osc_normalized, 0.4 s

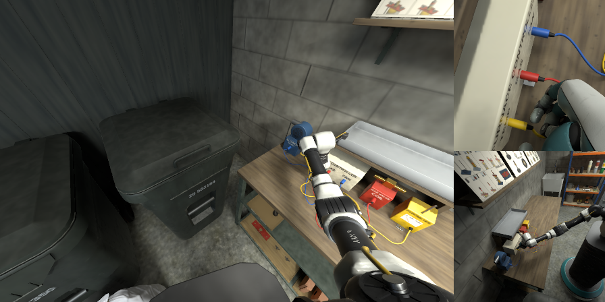R 509 -642 87, 66 -28 -70, -75 -24 -62, 15, tips 17 26 106, 17 68 108, 7 44 74, -10 40 65, -22 40 58. Base. Camera 97 -29 676, 70 -20 -68, -27 -96 1

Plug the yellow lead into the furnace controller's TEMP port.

[-0.104, 0.259, 0.432, 0.000, 0.000, 0.000, 0.68, 0.000, 0.000, 0.000, 0.000, 0.000, 0.000, 0.000, 0.000, 0.000, 0.000, 0.000, 0.000, 0.003, -0.001, 0.009, 0.000, 0.000, 0.000]
